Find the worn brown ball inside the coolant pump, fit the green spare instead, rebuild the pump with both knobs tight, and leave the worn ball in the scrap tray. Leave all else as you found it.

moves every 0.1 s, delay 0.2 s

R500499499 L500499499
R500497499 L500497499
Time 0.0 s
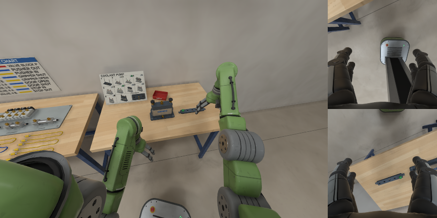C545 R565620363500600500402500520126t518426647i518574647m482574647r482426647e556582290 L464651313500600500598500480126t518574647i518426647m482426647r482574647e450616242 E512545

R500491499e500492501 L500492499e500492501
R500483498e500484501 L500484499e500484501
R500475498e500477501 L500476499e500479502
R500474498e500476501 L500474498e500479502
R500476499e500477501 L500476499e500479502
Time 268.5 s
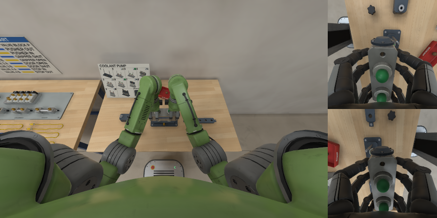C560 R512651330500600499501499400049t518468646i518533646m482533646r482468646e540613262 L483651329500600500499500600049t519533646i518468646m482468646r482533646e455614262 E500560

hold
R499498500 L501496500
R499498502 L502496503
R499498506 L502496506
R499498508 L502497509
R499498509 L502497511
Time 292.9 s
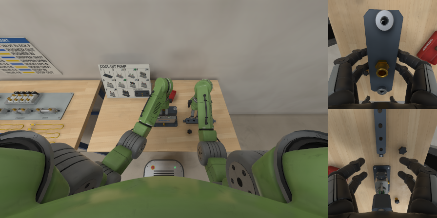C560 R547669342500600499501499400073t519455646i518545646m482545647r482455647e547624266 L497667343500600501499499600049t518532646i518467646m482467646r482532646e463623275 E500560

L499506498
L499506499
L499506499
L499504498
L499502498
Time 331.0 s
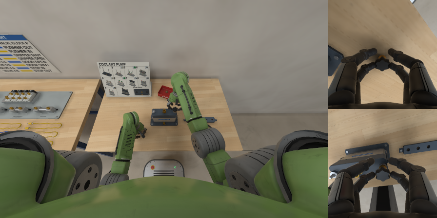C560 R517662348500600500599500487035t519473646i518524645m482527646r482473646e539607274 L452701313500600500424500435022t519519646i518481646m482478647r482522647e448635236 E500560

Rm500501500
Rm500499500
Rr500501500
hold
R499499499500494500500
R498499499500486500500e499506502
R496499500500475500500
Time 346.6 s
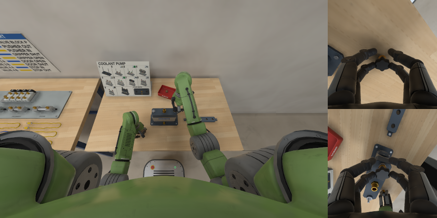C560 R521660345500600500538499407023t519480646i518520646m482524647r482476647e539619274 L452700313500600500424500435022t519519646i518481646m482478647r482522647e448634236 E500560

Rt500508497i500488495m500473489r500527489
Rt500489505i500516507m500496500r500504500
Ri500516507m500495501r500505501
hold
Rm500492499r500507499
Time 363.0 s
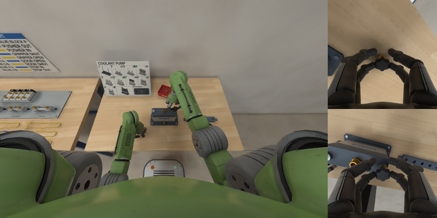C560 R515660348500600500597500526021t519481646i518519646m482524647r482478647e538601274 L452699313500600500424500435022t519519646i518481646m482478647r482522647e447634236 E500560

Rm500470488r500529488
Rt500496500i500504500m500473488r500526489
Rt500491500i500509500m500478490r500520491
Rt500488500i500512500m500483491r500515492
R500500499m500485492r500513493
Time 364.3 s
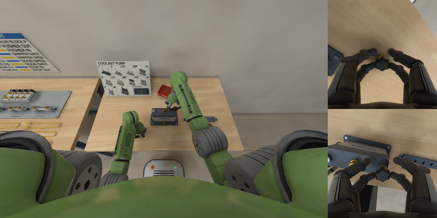C560 R516661348500600500597500524047t519468646i518532646m482524644r482477644e538601274 L452699313500600500424500435022t519519646i518481646m482478647r482522647e447634236 E500560

R497498498500486500500m500497500r500499501
R496498498500476500500m500498500r500498501
R495499497500466500500m500500501r500496501
R494500496500458500500m500501501r500494501
R494500494500453500500m500501501r500495501
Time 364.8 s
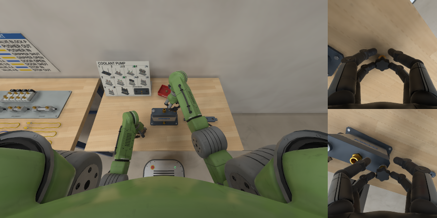C560 R514660348500600501587500550047t519468646i518532646m482526645r482474645e538602274 L452699313500600500424500435022t519519646i518481646m482478647r482522647e447634236 E500560

R496499492500451500500m500502501r500496501
R497500491500451500500m500503500
R499500491500451500500m500504500
R500499491499450500500m500504500
R502499491499450500500
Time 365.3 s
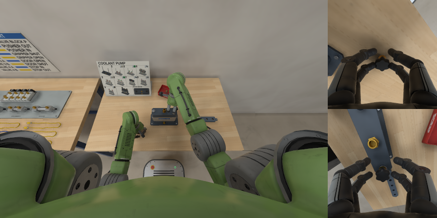C560 R512660344500600501517499598047t519468646i518532646m482529646r482468647e538605272 L452699313500600500424500435022t519519646i518481646m482478647r482522647e448634236 E500560

R503500492500450500500
R504500493500450500500
R506499493500450500500
R507499494500450500500
R507499496500450500500
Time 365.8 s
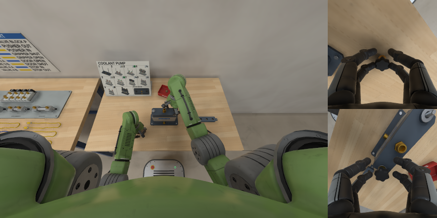C560 R513660341499600500432500573047t519468646i518532646m482532646r482468647e539610269 L452699313500600500424500435022t519519646i518481646m482478647r482522647e448634236 E500560

R508499497500450499500
R508499498500450499500
R508500500500450500500
R508500501500451500500
R507500502500451500500
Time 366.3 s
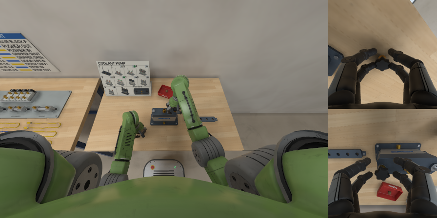C560 R517660339500600500401500489047t519468646i518532646m482532646r482468647e540614268 L452699313500600500424500435022t519519646i518481646m482478647r482522647e448634236 E500560

R506500503500450500500
R505500504500450500500
R504499505500450500500
R503499507500450500500e499501507
R502499507501451500500
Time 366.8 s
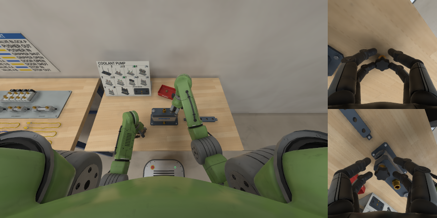C560 R520660341500600499449499414047t519468646i518532646m482532646r482468647e540618270 L452699313500600500424500435022t519519646i518481646m482478647r482522647e448634236 E500560

R501500506501451500500e499500506
R500500506501451500500
R499499506501455500500e498500506
R498500504500462500500
R497500503500471500500
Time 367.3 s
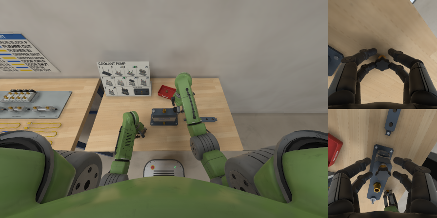C560 R521661346500600500536500407047t519468646i518532646m482532646r482468647e540620274 L452700313500600500424500435022t519519646i518481646m482478647r482522647e448634236 E500560

R497500501501480500500
R499499500501490500500
Rt500502500i500498500m500498500r500503500
R501499499500500500500t500508500i500492500m500492500r500509500
Rt500512500i500488500m500488500r500512500
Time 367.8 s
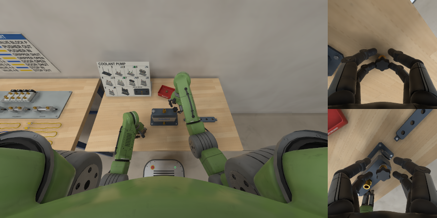C560 R520662347500600500570500428047t519468646i518532646m482532646r482468647e539621275 L452700313500600500424500435022t519519646i518481646m482478647r482522647e448634236 E500560

Rt500502500i500499500m500499500r500502499
Rt500506498i500490497m500489497r500511496
Rt500514494i500478491m500476491r500523490
Rt500524489i500465483m500463482r500536482
Rt500520490i500472485m500462481r500536481
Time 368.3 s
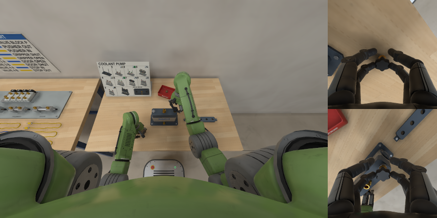C560 R520662347500600500569500428025t519479645i518520645m482525646r482477646e539621276 L452700313500600500424500435022t519519646i518481646m482478647r482522647e448634236 E500560

Rt500509495i500487493m500463482r500536482
Rt500507497i500491496m500466484r500533484
Rt500506498i500493498m500467486r500531486
Rt500505498i500494497m500469486r500530486
Rt500504498i500495497m500470487r500529487
Rt500503499i500496499m500472489r500526489
Rt500502500i500498500m500474490r500525490
Rt500501499m500475490r500524490
Rt500501499i500499499m500476491r500523491
Rt500500499i500501500m500478492r500521492
Rt500499500
Rt500501500m500477492
R500499499500505500500t500503499i500497499m500474490r500524490
R501499498500510500500t500505498i500495498m500472489r500526489
R501499496500518500500t500503498i500496498m500473489
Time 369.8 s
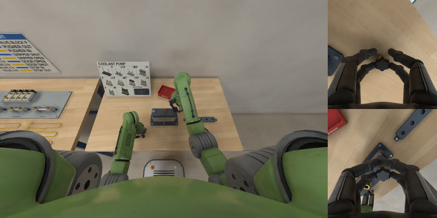C560 R520662347500600500569500428000t519489642i518504639m482524646r482478645e539621275 L452700313500600500424500435022t519519646i518481646m482478647r482522647e448634236 E500560

R501499495500524500500t500502499i500498499m500474490r500524490
R501499495500528500500t500501500i500499500m500476491r500523491
R501499494500530500500r500522491
R501499494500531500500t500501500i500499500m500477491r500522492
R500499494500531500500t500500499i500500499r500522492
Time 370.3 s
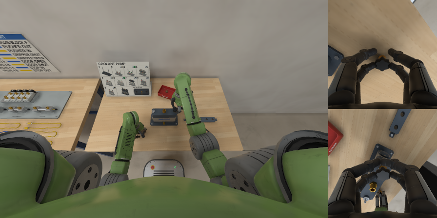C560 R521662346501600500541500409000t519490641i518503639m482524646r482479645e539620273 L452700313500600500424500435022t519519646i518481646m482478647r482522647e447634236 E500560

R500499494500531500500t500505499i500496499m500475492r500524492 Lm500533484r500467484
R500499494500530500500t500503500i500498500m500479493r500520493 Lm500526489r500475489
R500500494500530500500i500499501m500479494 Lm500520492r500480493
R499501494500531500500t500489505i500516507m500498501r500500501 Lm500518493r500482494
R499501494500531500500 Lm500518494
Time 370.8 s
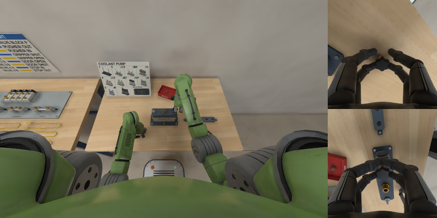C560 R521661343500600500485500401000t519492642i518503640m482520646r482481646e540617271 L452700313500600500424500435022t519519646i518481646m482481646r482519646e448634236 E500560

R498501495499531500500m500498501
R497500495499531500500m500496500r500503500 Lr500481494
R497501495500531500500m500494499
R497501495500531500500t500499500i500501500r500506499
R496500495500530500500m500492498r500507498 Lm500519494
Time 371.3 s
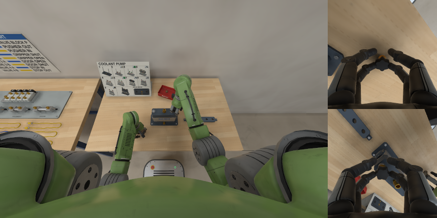C560 R520661341500600499434500425020t519482647i518518646m482523648r482477648e540613268 L452700313500600500424500435022t519519646i518481646m482480646r482520646e448634237 E500560

R496500496500530500500m500491498r500509498e499501499
R495500497500531500500r500511497
R495499498500531500500m500490497r500512497e499501501 Lm500519493
R495499499500530500500r500513496e499503502 Lr500480494e500497500
R495499499500529500500m500490497r500514496
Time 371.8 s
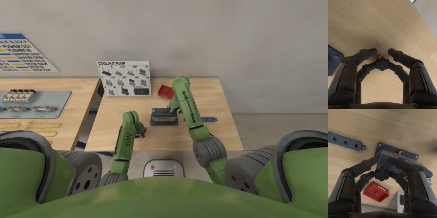C560 R518661339500600500404500472022t519481647i518519646m482522648r482475648e540611267 L452699313500600500424500435022t519519646i518481646m482481647r482520647e447634236 E500560

R496499499500527500500m500489496r500515495
R497499499500521501500m500488496r500517495 Lr500480493
R498499499500514501500r500517495e500502500
R498499499500508500500m500487495r500518494
Rm500486495r500519494 Lr500480492
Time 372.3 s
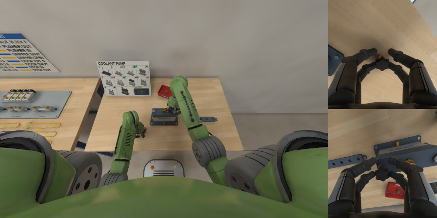C560 R515661339500600499402500521022t519481647i518519646m482523648r482475648e539611267 L452699313500600500424500435022t519519646i518481646m482481647r482520647e447633236 E500560

Rr500520493
Rm500485495r500521493
Rt500503500i500498500m500492497r500512496 Lm500520492
Rt500505500i500495500m500496499r500506498
Rm500497499r500504499 Lr500480492
Rt500505500i500495500m500498499r500503499
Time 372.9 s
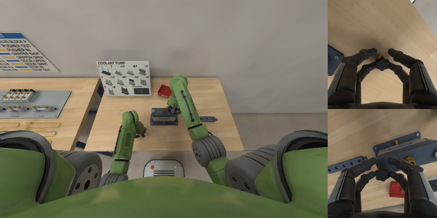C560 R515660339500600499404500527021t519481647i518518646m482523647r482475648e539610268 L452698313500600500424500435022t519519646i518481646m482480647r482519647e447633236 E500560

Rt500505500i500495500
Rt500505500i500495500r500503499
Rt500505500i500495500m500499500
Rt500505500i500495500
Rt500505500i500495500r500503499
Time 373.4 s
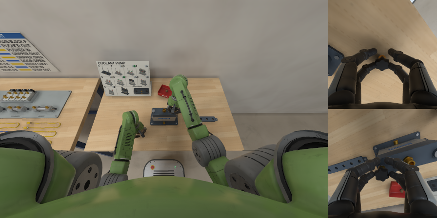C560 R515660339500600499404500527005t519490647i518511647m482523647r482474648e539610268 L452698313500600500424500435022t519519646i518481646m482480647r482519647e447633236 E500560

Rt500503499i500496498m500493498r500508498
Rt500512493i500481489m500477491r500524491 Lm500521491
Rt500523484i500466476m500462480r500540480 Lr500480491
Rt500530478i500458466m500452470r500550469
Rm500453470
hold
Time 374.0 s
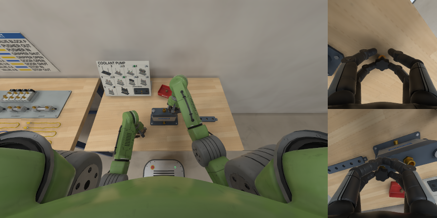C560 R515660339500600499404500527000t519496645i518506645m482521646r482475647e539610268 L452698313500600500424500435022t519519646i518481646m482480647r482519646e447633236 E500560

Lr500480492
hold
hold
hold
hold
hold
hold
Lm500522491
hold
hold
hold
hold
hold
Lr500479493
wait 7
Lm500522491
Lr500478492
hold
hold
hold
Lm500523491
hold
hold
Lr500478491
hold
hold
hold
hold
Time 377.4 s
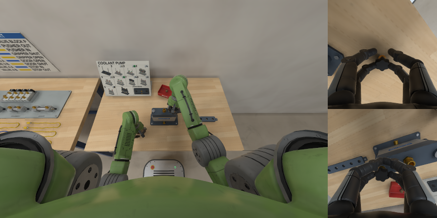C560 R515660339500600499404500527000t519497645i518506645m482521646r482475647e539611268 L452698313500600500424500435022t519519646i518481646m482480646r482519647e447633236 E500560

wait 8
Lr500477491
Lm500524491
hold
hold
Lm500524491
hold
hold
R500498499501504500500
R500498499501508500500
R499498499500511500500
R499498500500512500500
R500499500501510500500
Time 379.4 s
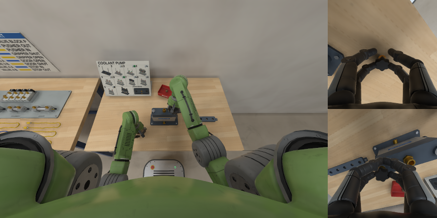C560 R515660339500600500406500534000t519497645i518506645m482521646r482476646e539610267 L452698313500600500424500435022t519519646i518481646m482480647r482519647e448633236 E500560

hold
R501498499500502500500
Lr500477490
hold
Lm500524490
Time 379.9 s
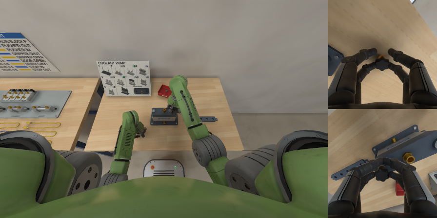C560 R515660340500600499410500543000t519497645i518506645m482521646r482476646e539610268 L452698313500600500424500435022t519519646i518481646m482481647r482519647e448633236 E500560

hold
hold
hold
hold
hold
Lm500525490
hold
hold
hold
hold
hold
Lm500525489
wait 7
R500498499501506500500 Lr500476490
R499498500501511500500
R499497500500513500500
R499497500500512500500
R500497499500508500500
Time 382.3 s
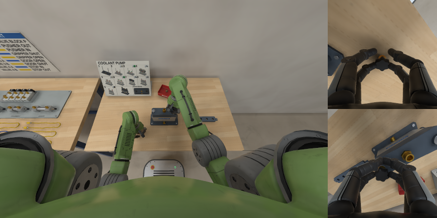C560 R514660340499600500414500551000t519497645i518506645m482521646r482476646e539609268 L452698313500600500424500435022t519519646i518481646m482481647r482519646e448633236 E500560

hold
hold
hold
hold
hold
hold
Lm500525489
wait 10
Lr500475490
hold
hold
hold
hold
hold
R500497499501507499500
R499497500501513499500 Lm500525488
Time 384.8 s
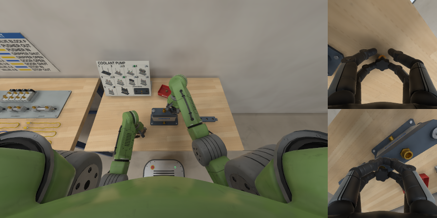C560 R514660340499600499418500558000t519497645i518506645m482521646r482476647e539608268 L452698313500600500424500435022t519519646i518481646m482481647r482519647e448633236 E500560

R499497500501515500500
R499497500500514500500
R499497500500510500500
Lm500525489
hold
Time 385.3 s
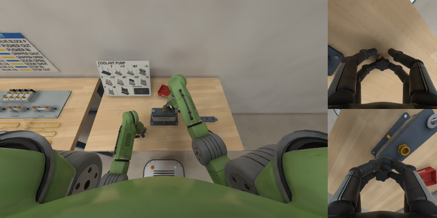C560 R513660340500600499431500572000t519497645i518506645m482521646r482476647e539607268 L452698313500600500424500435022t519519646i518481646m482481646r482520647e448633236 E500560

hold
hold
hold
hold
hold
hold
hold
hold
hold
hold
Lm500525490r500474489
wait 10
R499497500501509499500
R499497501501516499500
R498497501500519500500
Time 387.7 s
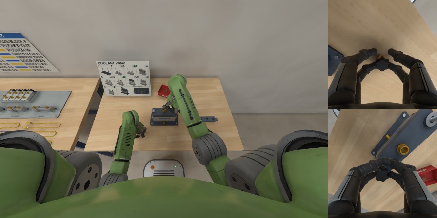C560 R513660341499600499433500574000t519497645i518506645m482521646r482476647e539607269 L452698313500600500424499435022t519519646i518481646m482481646r482519647e447633236 E500560

R498497501500518500500 Lm500526490r500474489
R499497500501512500500
hold
hold
hold
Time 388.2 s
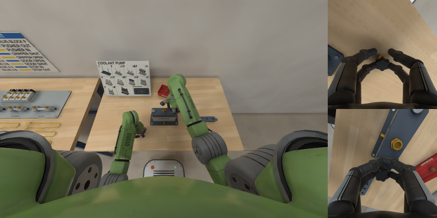C560 R512660342499600500453500588000t519497645i518506645m482521646r482476647e538606269 L452698313500600500424499435022t519519646i518481646m482481647r482519647e447633236 E500560

hold
hold
hold
Lm500526489
hold
hold
hold
Lr500473489
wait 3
R499497499500509499500
R499497500500516499500
R499497501500519500500
R499497501500519500500
R500497500500513500500
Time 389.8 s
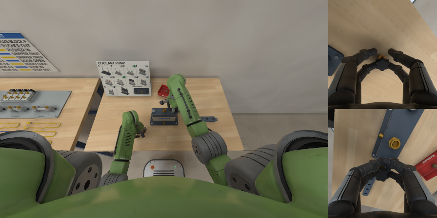C560 R512660342500600500462500593000t519497645i518506645m482521646r482476647e538605269 L452698313500600500424500435022t519519646i518481646m482481647r482519647e447633236 E500560

Lm500526488
R500497498
Lr500473488
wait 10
Lm500525488
hold
hold
hold
hold
hold
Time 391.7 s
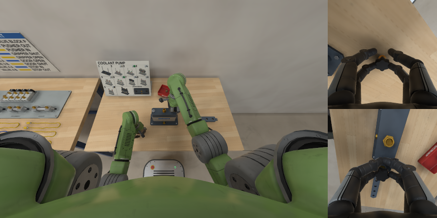C560 R512660343499600500477500597000t519497645i518506645m482521646r482476647e538604270 L452698313500600500424499435022t519519646i518481646m482481646r482519647e447633236 E500560

hold
Lr500472488
Lm500526489
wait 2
R500497499500510499500
R500497500500517499500
R500497501500520499500
R500497501500519499500
R500497500501513500500
hold
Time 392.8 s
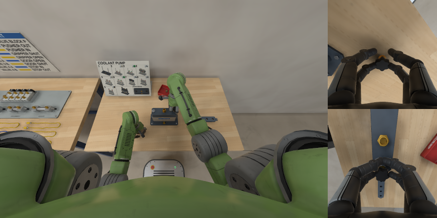C560 R512660343499600500496500600000t519497645i518506645m482521646r482476647e538603271 L452698313500600500424499435022t519519646i518481646m482481646r482519647e447633236 E500560

hold
R500497498500503499500
hold
hold
hold
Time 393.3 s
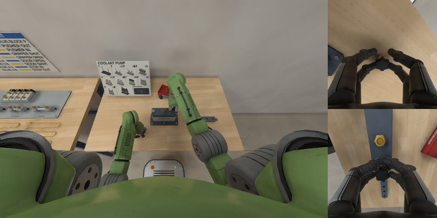C560 R512660344499600501503499600000t519497645i518506645m482522646r482476647e538603271 L452698313500600500424499435022t519519646i518481646m482481646r482519647e447633236 E500560

Rr500546472 Lm500517494r500482493
R500501499t499523484i500458465 Lm500511497r500490496
Rt499519487 Lm500510497r500491497
Ri500458466 Lm500507499r500494499
Ri500457466m500480488r500535478 Lm500506499r500495499
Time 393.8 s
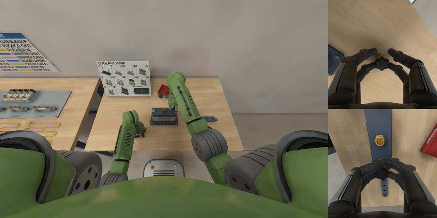C560 R512658345500600502504498600000t520505639i518506645m482516644r482479645e538603272 L452698314500600500424500435022t519519646i518481646m482479647r482520646e448633237 E500560

Rt499520487r500529483 Lm500505499r500496500
Rt499490507i500498501m500514512r500490508 Lm500504499r500497500
Rt499491507i500498501m500512511r500493508 Lr500497500
Lm500504499
R501509496498504500500m500503504r500497504
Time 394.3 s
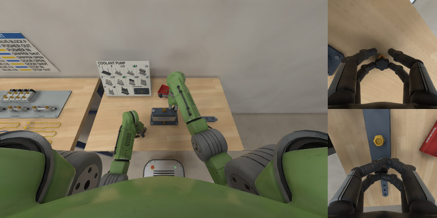C560 R512658345500600502505498600000t519502642i518509648m482506641r482493641e538603272 L452698313500600500424500435022t519519646i518481646m482477647r482522647e447633236 E500560

R501511498498511501500m500500502r500500502 Lr500497499
R502512500499516501500m500498502r500501502
R502512501499518501500r500502501
R502512500498514501500m500498501r500502501 Lm500505500r500497500
R501513499m500497501r500502501
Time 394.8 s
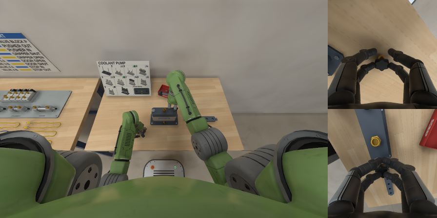C560 R512657346501600502522498598000t519494647i518506647m482510645r482490645e537602273 L452698314500600500424500435022t519519646i518481646m482477647r482522647e448633237 E500560

R501513498499502501500m500497501r500502501
hold
Rm500497501r500502501 Lm500504499
R501511497
R501507498m500498501
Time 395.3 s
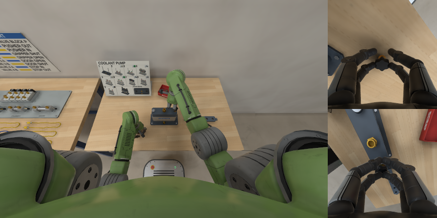C560 R512657347501600502531498595000t519494647i518507647m482507645r482493645e537601274 L452698314500600500424500435022t519519646i518481646m482477648r482522647e448633237 E500560

R501502499t500495499i500504499m500505501r500496501
R501496499t500493499i500507499m500509501r500494501 Lm500505499
R501490500t500496500i500504500m500505501r500497501
R501486499t500494500i500507500m500508500r500494500
R501488498t500490500i500511500m500510500r500490500 Lr500496499
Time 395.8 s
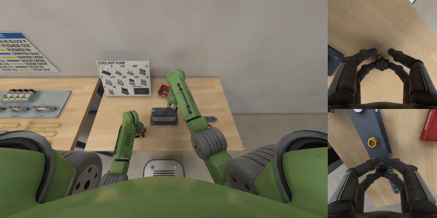C560 R512655345500600500531500595005t519489646i518510646m482511646r482489646e537602273 L452698313500600500424500435022t519519646i518481646m482479647r482522647e448633236 E500560

Rt500489500i500511500m500511500r500490500 Lm500504499
Rm500507500 Lr500495498
Lm500505499
Lr500494498
Rr500499500 Lm500506499
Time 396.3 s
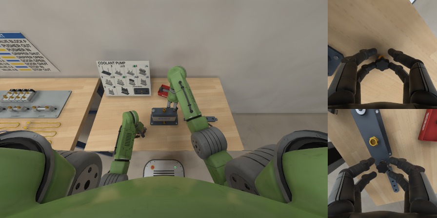C560 R512651345500600500531500595029t519477647i518522647m482522647r482478647e537602273 L452698313500600500424500435022t519519646i518481646m482479647r482522647e448633236 E500560

R501499498t500499500i500502500m500502500r500498500e500496499 Lr500493498e500494500
R504498498 L501497499500499500500m500507498
R509498498t500498500i500502500m500502500r500498500 L502493499501497500500
R516499497t500498500i500502500m500502500r500498500 L502489499501495500500r500492498
R522497496t500498500i500502500m500502500r500498500e507510496 L502485500500493501500m500508498
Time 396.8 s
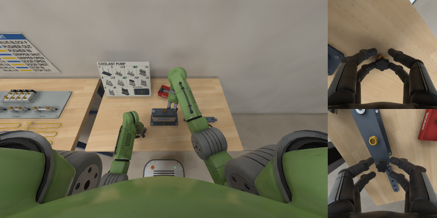C560 R513653345500600500531500595032t519476647i518524647m482524647r482476647e538602273 L453699313500600500425500434022t519519646i518481646m482479647r482521647e448633236 E500560

R527496494t500498500i500502500m500503500r500497500 L503481501500491500500r500491498
R533496493t500498500i500502500 L503477501500490500500
R535495491t500497500i500503500m500503500r500497500 L503473503500488500500m500509497r500491498
R535498489t500498500i500502500 L504471504500486500500r500490498
R534499486t500497500i500503500m500503500r500497500 L505469505499485500500m500510497
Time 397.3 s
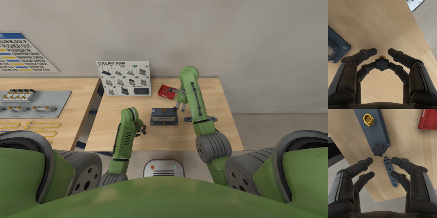C560 R527650343499600501531499595038t519473647i518527647m482527647r482473647e542605269 L454688314500600500436500423022t519519646i518481646m482479647r482521647e447631236 E500560

R533500483 L506469505499485500500m500510497
R533501482t500497500i500503500m500503500r500497500 L507469506500484500500r500489497
R532502482e506514488 L507468507500484500500m500511496e501486514
R531503481t500497500i500503500m500503500r500497500 L509469510500485500500r500489496
R529503481t500498500 L509472512500486500500r500488496
